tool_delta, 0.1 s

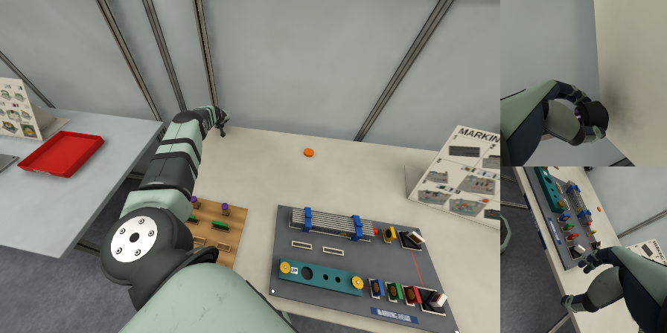R 543 471 -183, 0 100 0, -26 0 97, 51, tips 12 8 104, 20 71 105, 5 71 105, -8 34 56. L -157 603 764, -43 82 37, -65 1 -76, 40, tips 13 -10 105, 20 -62 105, 6 -64 105, -8 -35 47. Base. Head 40 52. Camera 654, 0 79 62, 100 0 0

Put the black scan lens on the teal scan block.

R500500500500500500501t500499500i500500500m500500500r500500500 L495500492500500500486t503464489i498519495m499519493r500499499 B500500500
